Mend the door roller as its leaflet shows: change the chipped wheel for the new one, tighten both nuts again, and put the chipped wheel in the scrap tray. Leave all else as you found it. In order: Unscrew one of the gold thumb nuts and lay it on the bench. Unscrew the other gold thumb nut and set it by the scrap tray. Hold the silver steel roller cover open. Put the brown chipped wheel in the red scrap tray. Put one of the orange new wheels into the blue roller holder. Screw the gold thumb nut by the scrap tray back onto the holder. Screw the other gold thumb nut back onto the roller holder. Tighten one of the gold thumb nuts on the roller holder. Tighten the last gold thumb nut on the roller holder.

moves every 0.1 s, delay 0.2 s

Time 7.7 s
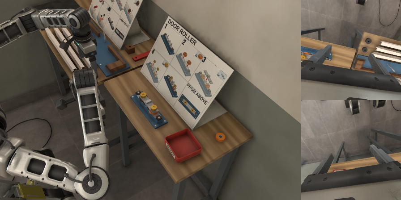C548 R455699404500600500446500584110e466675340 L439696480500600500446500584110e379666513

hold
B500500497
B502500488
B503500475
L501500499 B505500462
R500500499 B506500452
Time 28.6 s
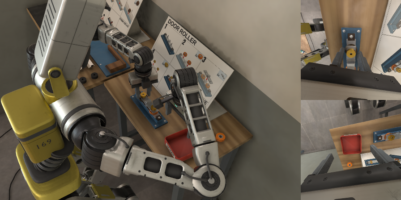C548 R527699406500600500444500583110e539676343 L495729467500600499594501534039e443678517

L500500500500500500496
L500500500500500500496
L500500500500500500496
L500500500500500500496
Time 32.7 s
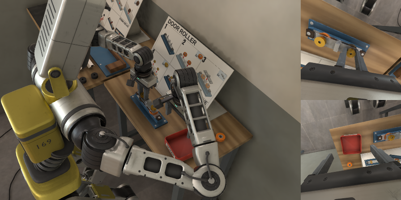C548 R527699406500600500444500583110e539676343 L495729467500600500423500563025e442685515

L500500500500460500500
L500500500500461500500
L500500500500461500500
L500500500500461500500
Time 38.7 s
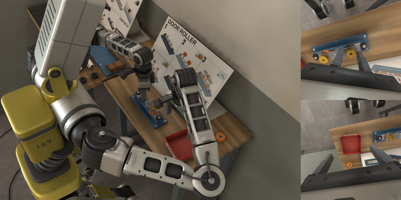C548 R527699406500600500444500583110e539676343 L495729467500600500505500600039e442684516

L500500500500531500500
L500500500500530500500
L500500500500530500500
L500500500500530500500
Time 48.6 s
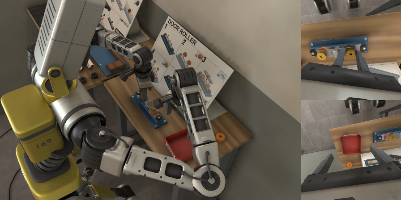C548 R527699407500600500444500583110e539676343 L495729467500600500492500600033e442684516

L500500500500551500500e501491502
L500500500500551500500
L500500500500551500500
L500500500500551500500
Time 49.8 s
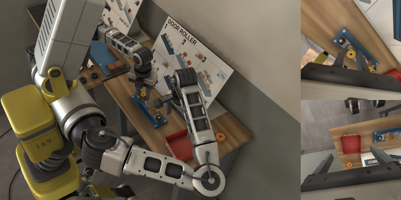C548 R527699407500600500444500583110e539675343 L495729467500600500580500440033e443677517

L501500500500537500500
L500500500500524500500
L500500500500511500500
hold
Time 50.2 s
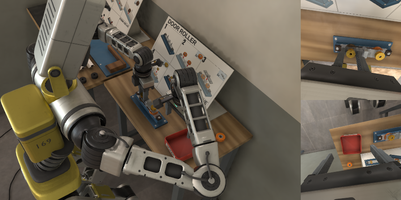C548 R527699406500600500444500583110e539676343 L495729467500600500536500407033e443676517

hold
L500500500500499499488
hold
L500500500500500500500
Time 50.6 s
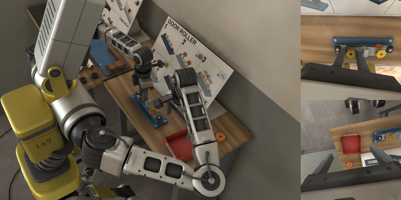C548 R527699406500600500444500583110e539675343 L495729467500600500534500406031e443676517

hold
L500500500500500500495
L500499500
L500498499500498500500
L500498499500487500500
L500498499500474500500
L500498499500461500500
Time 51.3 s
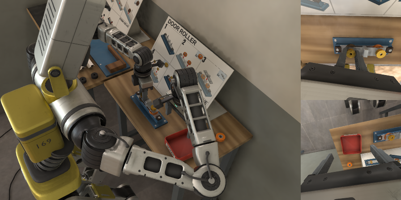C548 R527699407500600500444500583110e539676343 L495729467500600500537500407024e443676517

L500498499500451500500e500500500
L500498499499446500500
L500498499499445500500
L500498499499445500500
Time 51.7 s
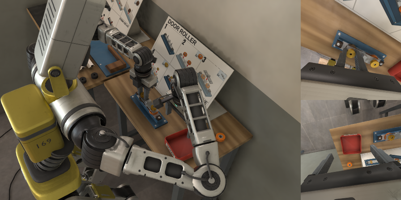C548 R527699407500600500444500583110e539675343 L495729467500600500585500447024e443677517

L500498499500445500500
L500498499500445500500e501502500
L500499499499446500500
L500499500499446500500
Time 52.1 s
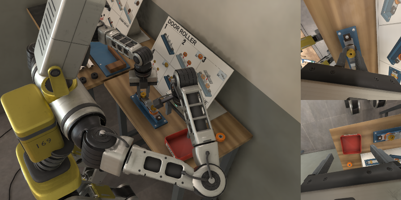C548 R527699407500600500444500583110e539676343 L495729467500600500596500527024e443679517

L500499500499445500500
L500499500500445500500
L500499500500445500500
L500499500499445500500e500503499
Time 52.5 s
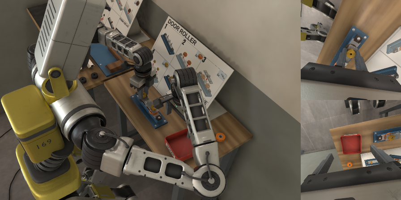C548 R527699406500600500444500583110e539676343 L495729467500600500545500589024e442682516

L500499500499445500500
L500499500499445500500
L500498499500445500500
L500498499500445500500
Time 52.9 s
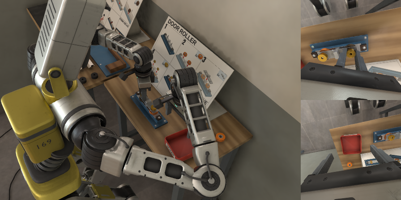C548 R527699406500600500444500583110e539676343 L495729467500600500465500594024e442684516

L500498499499447500500
L500498499499456500500e500496501
L500499499500467500500e500488503
L500499499500482500500
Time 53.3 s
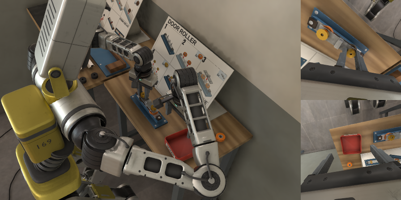C548 R527699407500600500444500583110e539676343 L495728467500600500408500540024e442686515

L500499499500494500500
hold
hold
L500499499500500500515
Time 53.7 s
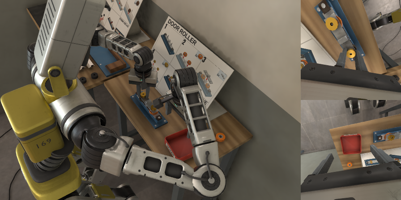C548 R527699407500600500444500583110e539676343 L495728467500600500402500517024e442684515

L500500500500503500509
L500500500500514500500
L500501501500526500500
L500501500500539500500
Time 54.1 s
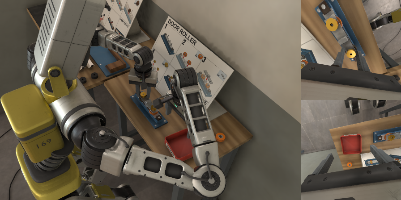C548 R527699406500600500444500583110e539675343 L495728467500600500403500526033e442684515

L499500500500549500500
L499500500500554500500
L500500500500555500500e500492503
L500500500500555500500
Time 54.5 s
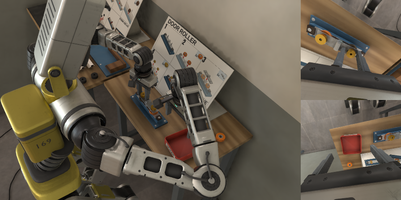C548 R527699406500600500444500583110e539675343 L495728467501600500434500575033e442683516

L500499500500555500500
L499500500500555500500
L500500500501554500500
L500500500501554500500
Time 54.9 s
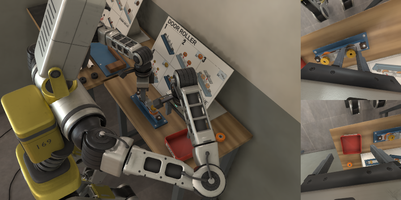C548 R527699406500600500444500583110e539676343 L495728467500600499511501599033e442680517

L501500500500555500500e500493501
L501500500500555500500
L500500500500555500500
L500500500500555500500
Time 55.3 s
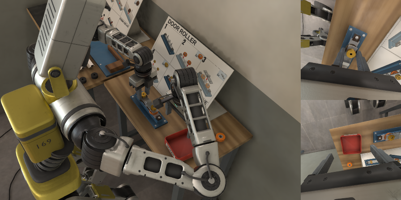C548 R527699407500600500444500583110e539676343 L495728467500600500581500559033e443678517

L500500501500554500500
L500500500500554500500
L500499500500555499500e501493501
L500499499500555499500
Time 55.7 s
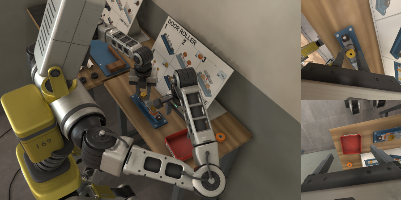C548 R527699406500600500444500583110e539675343 L495729467500600500596500471033e443676517

L500500500500553500500
L500500500501545500500
L500501500500533500500
L500500500500518500500
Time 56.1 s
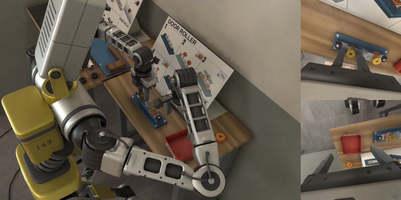C548 R527699407500600500444500583110e539676343 L495728467500600500548500413033e443674517

hold
hold
hold
L500500500500500500487
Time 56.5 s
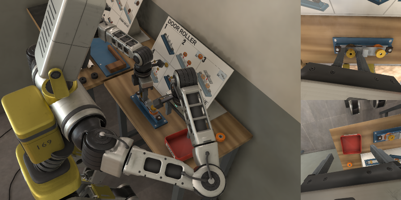C548 R527699406500600500444500583110e539676343 L495728467500600500534500406033e443674517

hold
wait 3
L500499500500500500495
L500498500500493500500
L500498499500481500500
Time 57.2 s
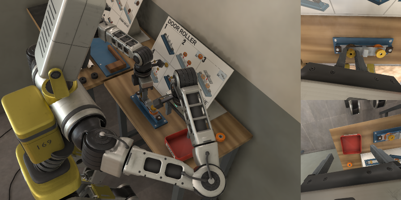C548 R527699407500600500444500583110e539676343 L495728467500600500534500406025e443674517

L500498499500467500500
L500499499500455500500e500499500
L500499499499448500500
L500499499499446500500
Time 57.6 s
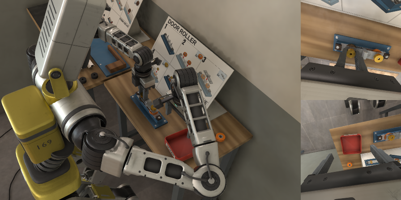C548 R527699407500600500444500583110e539676343 L495728467500600500566500424024e443675517

L500499499500445500500
L500499499500445500500
L500499499499445500500
L500499499499445500500e499501500
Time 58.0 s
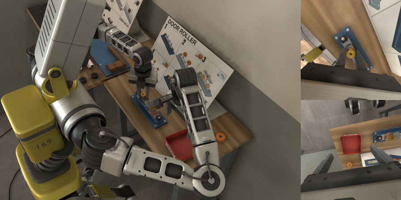C548 R527699407500600500444500583110e539676343 L495728467500600500600500496024e443677517

L500499499500445500500
L500499499500446500500
L500499499499446500500
L500498499499445500500
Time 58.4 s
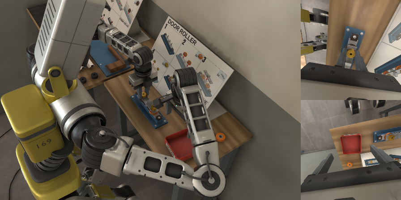C548 R527699407500600500444500583110e539676343 L495728467500600500570500571024e443678517

L500498499500445500500
L500498499500445500500e500502500
L500498499499445500500
L500498499499445500500
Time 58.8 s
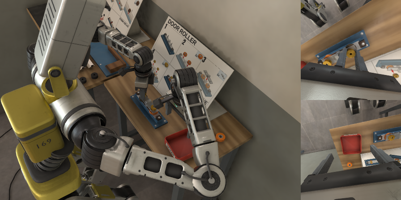C548 R527699407500600500444500583110e539676343 L495728467500600500505500600024e443680516

L500498499500445500500
L500498499500445500500
L500498499499451499500e499502500
L500499499499461499500
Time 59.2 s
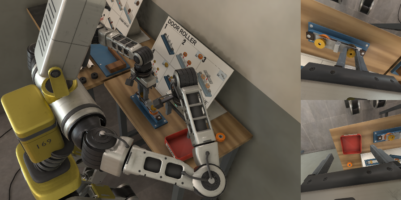C548 R527699407500600500444500583110e539676343 L495728467500600500423500563024e443683516

L500499499500474500500
hold
hold
L500499499499500500500
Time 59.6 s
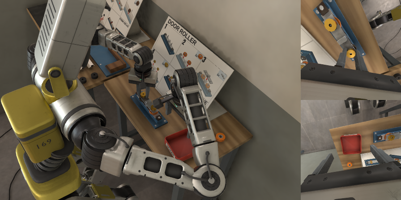C548 R527699407500600500444500583110e539676343 L495728467500600500402500520024e443683516

hold
hold
L500499499500501500515
L500500499500503500509
L499501500500513500500
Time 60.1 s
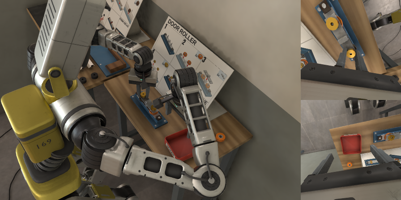C548 R527699407500600500444500583110e539676343 L495728467500600500401500517030e442683516

L499501501500525500500
L500500501500539500500
L500500500500550500500
L500500500500554500500
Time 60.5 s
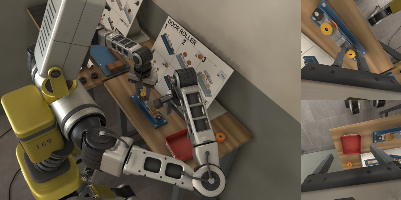C548 R527699406500600500444500583110e539676343 L495728467501600500414501552033e442683516

L500500500500555500500e500492502
L500500500500555500500
L500500500500555500500
L500500500501555500500
